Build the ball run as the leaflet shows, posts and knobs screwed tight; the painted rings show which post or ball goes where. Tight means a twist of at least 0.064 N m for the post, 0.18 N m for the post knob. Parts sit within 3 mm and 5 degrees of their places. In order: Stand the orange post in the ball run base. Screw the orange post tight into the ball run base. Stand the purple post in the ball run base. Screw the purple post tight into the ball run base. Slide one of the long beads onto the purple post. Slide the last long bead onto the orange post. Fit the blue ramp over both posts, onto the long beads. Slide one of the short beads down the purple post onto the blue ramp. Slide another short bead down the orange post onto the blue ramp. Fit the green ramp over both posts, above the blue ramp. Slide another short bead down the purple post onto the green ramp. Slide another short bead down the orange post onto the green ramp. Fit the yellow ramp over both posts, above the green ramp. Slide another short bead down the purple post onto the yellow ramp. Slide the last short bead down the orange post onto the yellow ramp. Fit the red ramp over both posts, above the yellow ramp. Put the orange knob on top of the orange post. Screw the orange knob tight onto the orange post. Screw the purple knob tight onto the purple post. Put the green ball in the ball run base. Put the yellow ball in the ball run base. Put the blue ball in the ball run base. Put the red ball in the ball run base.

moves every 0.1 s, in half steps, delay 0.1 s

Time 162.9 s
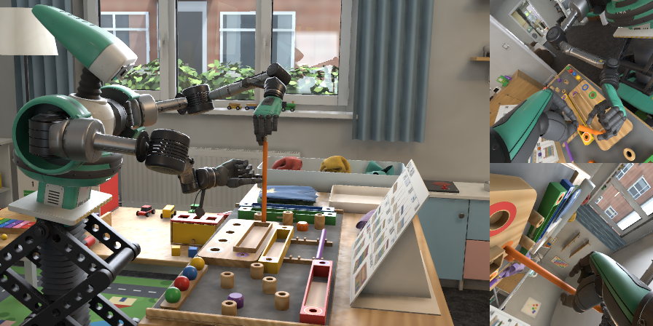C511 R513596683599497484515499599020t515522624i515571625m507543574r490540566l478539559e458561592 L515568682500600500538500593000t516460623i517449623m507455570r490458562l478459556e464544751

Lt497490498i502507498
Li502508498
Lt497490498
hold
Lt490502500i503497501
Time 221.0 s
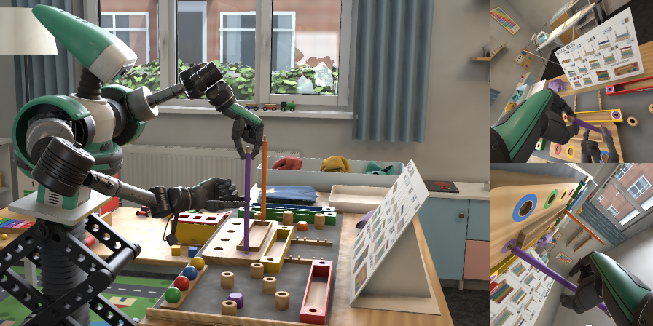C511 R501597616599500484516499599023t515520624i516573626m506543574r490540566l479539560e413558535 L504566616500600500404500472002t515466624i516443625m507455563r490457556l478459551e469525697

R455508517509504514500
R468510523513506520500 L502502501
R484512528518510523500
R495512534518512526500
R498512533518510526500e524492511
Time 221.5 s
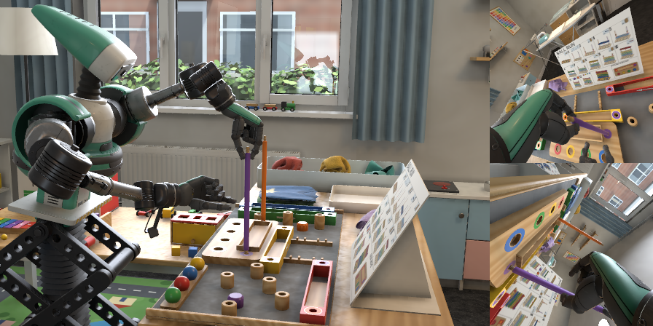C511 R491600621596519478524491597023t515520624i516573626m506543574r490540566l479539560e415560536 L504566616500600500404500472002t515466624i516443625m507455563r490457556l478459551e468525696

R498512529518510526500
R500510523516508522500
R501508516511506516500
R503504510506504509500
hold
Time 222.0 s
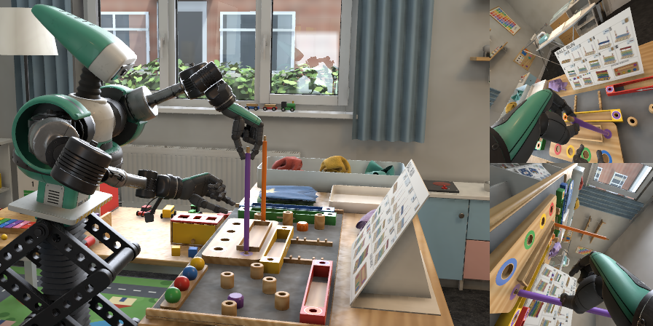C511 R490603626589538476532484593023t515520624i516573626m506543574r490540566l479539560e421558539 L504566616500600500404500472002t515466624i516443625m507455563r490457556l478459551e468524696

R502502504
hold
hold
R502504504502500504500t499505500i499493499
R502504507504502508500
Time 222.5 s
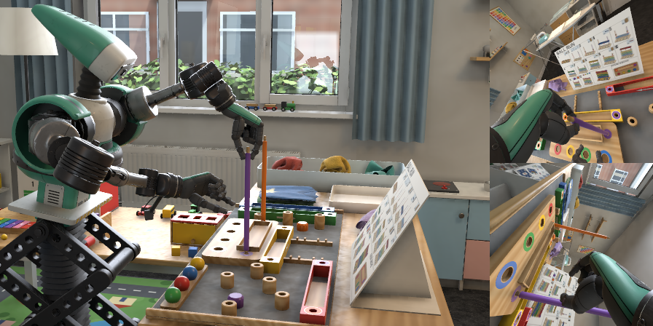C511 R490603627588540475534483593023t515520624i516573626m506543574r490540566l479539560e422558540 L504566616500600500404500472002t515466624i516443625m507455563r490457556l478459551e468524696

R503504512509506514500t500505500i500494500
R505506516514508521500t500504500i500495500
R507506518518508523500t500504500i500495500
R506506519518510526500t500504500i500494500
R503508520518510526500t500505500i500495500
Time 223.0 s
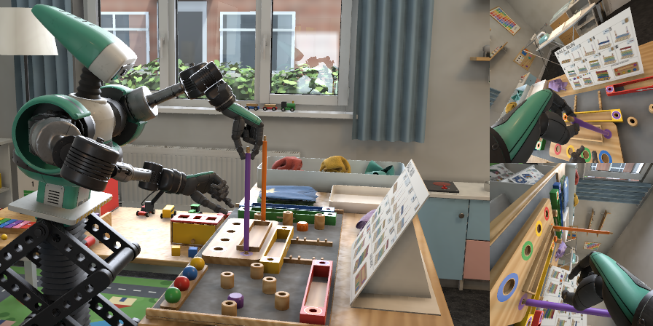C511 R490604630579557476542479588011t515528624i515563625m506543574r490540566l479539560e426557542 L504566616500600500404500472002t515466624i516443625m507455563r490457556l478459551e468524697

R506508519518510526500t500505500i501495500e504488501
R506510519520510527500t500505500i501494500e503486500
R507510520520510527500t500505500i501495500
R508512523518510526500t500505500i500494500
R509516524518510526500t500505500i500495500
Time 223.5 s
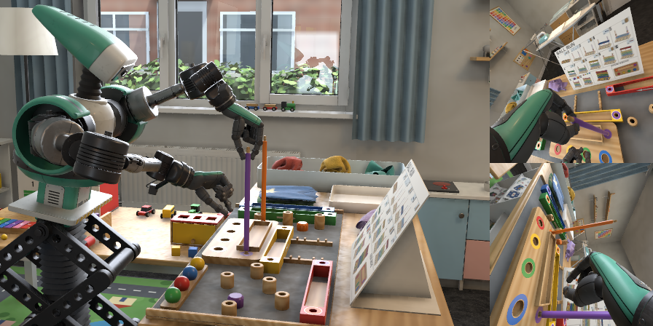C511 R490607635561577481555476580000t515535625i516555626m506543574r490540566l479539560e431555546 L504566616500600500404500472002t515466624i516443625m507455563r490457556l478459551e468525696

R510522527518510526500t500505500
R514526528518510526500t500505500
R514526531518508526500t500503499i501496499
R513526532520508527500t500507497i501492497m501500499r500500499l500501499
R514528531520510527500t501512495i502486495m501500497r500500497l501500497
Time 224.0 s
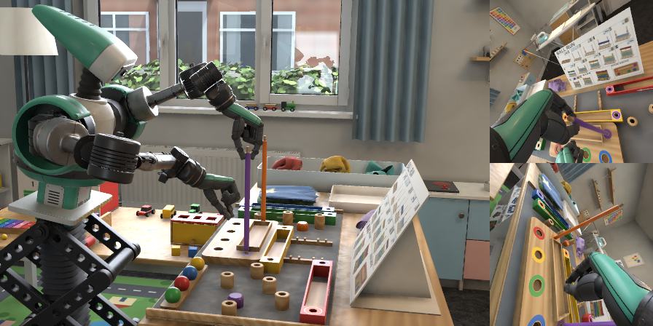C511 R492613642541591490566478571000t515540625i516552626m506543574r490540566l479539560e436557550 L504566616500600500404500472002t515466624i516443625m507455563r490457556l478459551e468525696

R514528531518512526500t502515495i503485494l501500497e508506509
R513528532518510526500m500500497r500500497l501500497
R513528530519510524500m500500497r500500497l501500497
R514536525516508519500t501514495m500500497r500500497
R512540521509504514500m500500497r500500497l500500498
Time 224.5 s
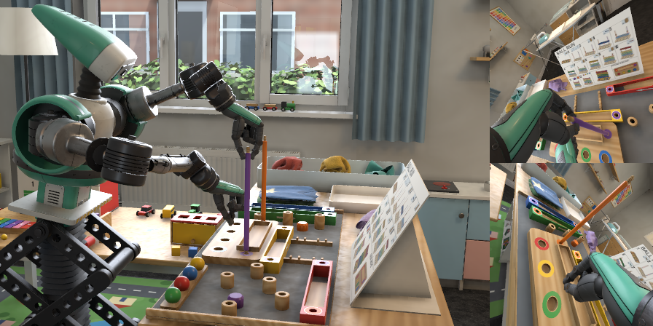C511 R494621651516599505578484560000t516542624i524548625m507544569r490540561l480539555e441561556 L504566616500600500404500472002t515466624i516443625m507455563r490457556l478459551e468524696

R509538514504502508500m500500497r500501497l500500498
R508530509m500500497l500501498
R505518504m500500497r500501498
R503508502t504508497i496491496m500500497l500501499
Rm500501498r499501499l500501499
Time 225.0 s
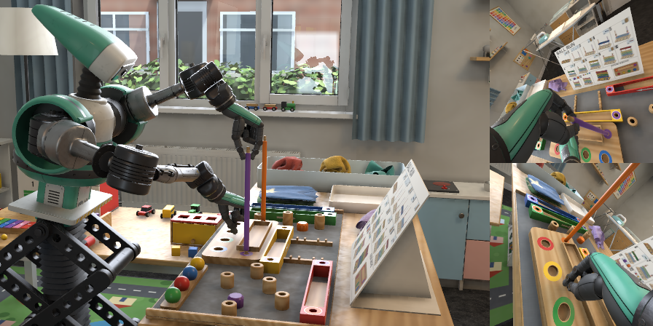C511 R495628653511599508580486559000t512547622i522545624m507544565r490541557l479540552e443565559 L504566616500600500404500472002t515466624i516443625m507455563r490457556l478459551e468524696

Rt504497502i496503501m500501500r499502500l500501500
Rt507496502i499505501m500500505r500500503l500500503
Rm500499507r500499506l500499505
Rm500499507r500499506l500498505
Rm500500505r500499505l500499504
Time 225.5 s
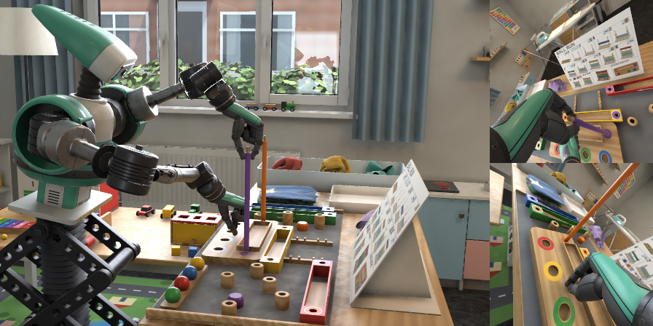C511 R495628653512599508580486559000t508543623i517546624m507543569r490541562l479540556e443565559 L504566616500600500404500472002t515466624i516443625m507455563r490457556l478459551e468524697

Rt507500501r500500503
Rm500500502
hold
Rl501500501
hold
Rr500500501
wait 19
R502506501
R502508501
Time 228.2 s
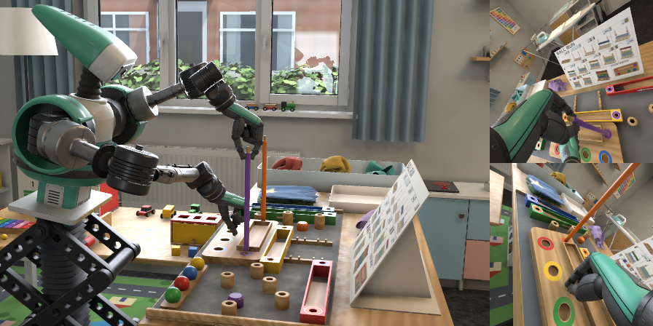C511 R495628653512599508580486559000t508543623i517546624m507543574r490540566l479539560e443565559 L504566616500600500404500472002t515466624i516443625m507455563r490457556l478459551e468524696

R504510501
R504510501
R502502501
hold
Rt507499501
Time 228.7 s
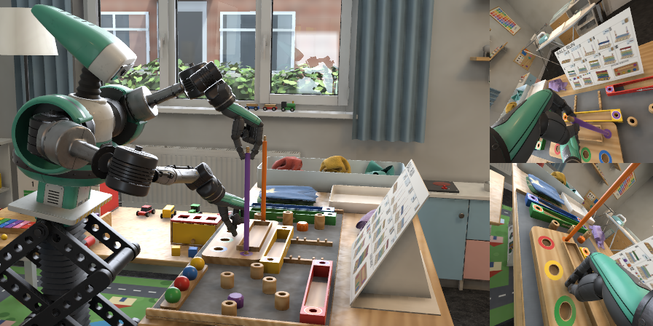C511 R495628653512599508580486559000t508543623i517547624m507543574r490540566l479539560e442565559 L504566616500600500404500472002t515466624i516443625m507455563r490457556l478459551e468524696

hold
R503502502
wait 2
R503492500
R503480500
R502484501 Lt503483494i502516494
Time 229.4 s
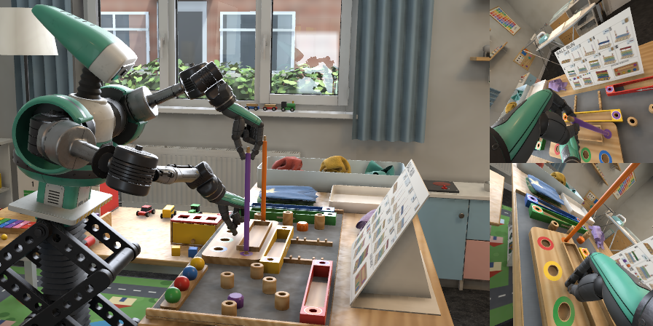C511 R495626653512599508580486559000t508543623i517547624m507543574r490540566l479539560e442564558 L504566616500600500404500472002t515466624i516443625m507455563r490457556l478459551e468524696

hold
R503504502
hold
hold
R502504501 Lt501487496i502514495
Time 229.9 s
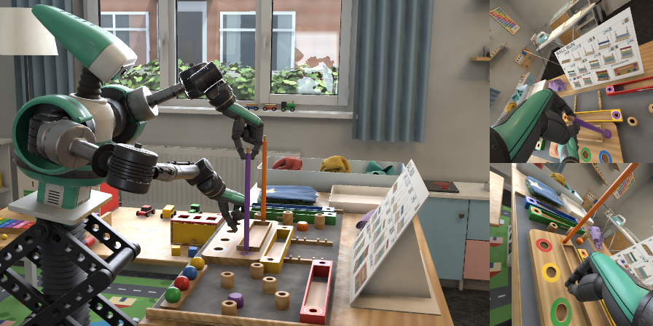C511 R495625653512599508580486559000t508543623i517547624m507543574r490540566l479539560e443564558 L504566616500600500404500472002t516465624i516443625m507455563r490457556l478459551e468524696

Lt500492498i501509497
Lt500493499i501507498
Lt500493498
Lm500500501r500500501
hold
hold
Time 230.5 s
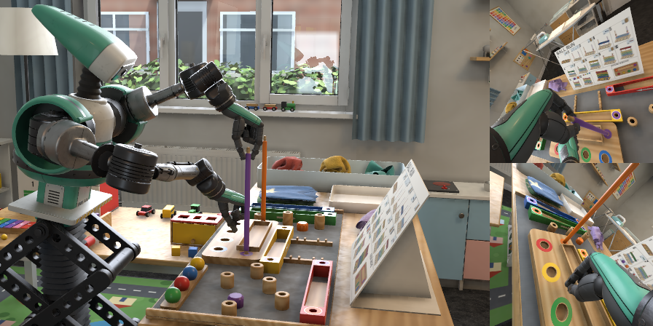C511 R495626653512599508580486559000t508543623i517547624m507543574r490540566l479539560e442564558 L504566616500600500404500472002t516466624i516442626m507455563r490457556l478459551e468524696

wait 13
Lt499493498i502508497
hold
hold
hold
hold
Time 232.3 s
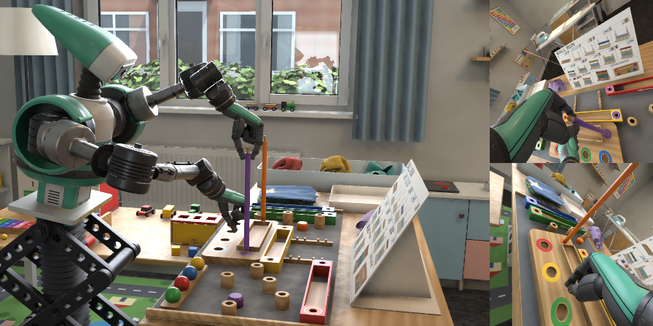C511 R495626653512599508580486559000t508543623i517547624m507543574r490540566l479539560e442564558 L504566616500600500404500472002t515466624i517442625m507455564r490457557l478459551e468524697

hold
Lt501492498i501509497
Lm500500499r500500499
hold
Lt502491497i501510497
hold
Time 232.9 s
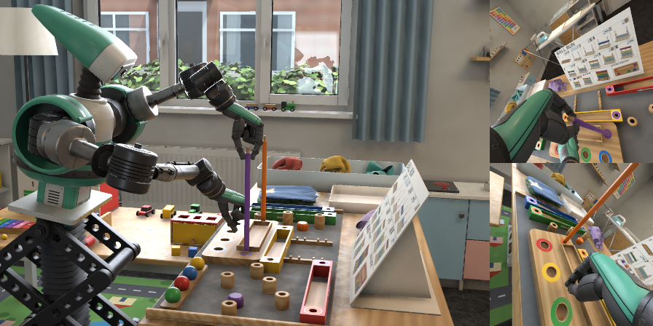C511 R495626653512599508580486559000t508543623i517547624m507543574r490540566l479539560e442564558 L504566616500600500404500472003t515466624i517442625m507455563r490457556l478459551e468524696

Lt501490497
hold
Li501511496
Lt501489497
hold
